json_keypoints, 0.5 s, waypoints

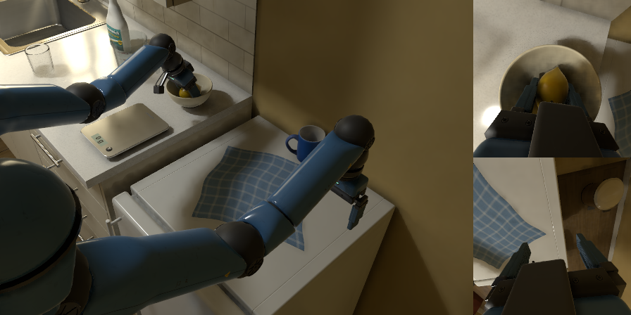R 683 -216 154, 0 0 -100, 0 -100 0, 94. L 767 434 95, 42 2 -91, 4 -100 0, 55. Camera 64 -546 922, 50 54 -68, 74 -67 2
{"right": {"points": [682.8, -215.5, 274.2, 682.7, -158.5, 154.2, 682.7, -272.5, 154.3]}, "left": {"points": [717.1, 431.3, 203.5, 769.0, 396.4, 94.5, 765.7, 471.3, 94.7]}}

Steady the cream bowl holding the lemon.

{"right": {"points": [682.5, -215.8, 274.2, 682.5, -158.8, 154.2, 682.5, -272.8, 154.2]}, "left": {"points": [716.5, 431.5, 203.3, 769.1, 388.6, 94.4, 764.8, 479.4, 94.5]}}
